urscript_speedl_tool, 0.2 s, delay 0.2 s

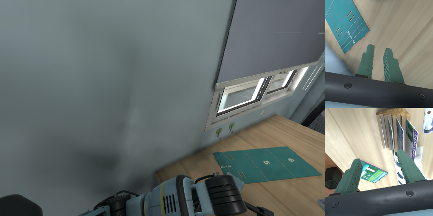R 472 293 116, 14 96 -25, 90 -2 44, 60. L 240 488 204, 47 82 34, -59 57 -57, 18. Head 19 32. Camera 632, 0 53 85, 100 0 0

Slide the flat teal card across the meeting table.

speedl(in_tool([-0.169, 0.014, 0.051, 0.09, -0.01, 0.29]), a=5) # right
rq_move(115) # right
speedl(in_tool([0.140, -0.022, 0.027, -0.02, 0.17, 0.25]), a=5) # left
rq_move(214) # left
set_head([0.00, 0.00])
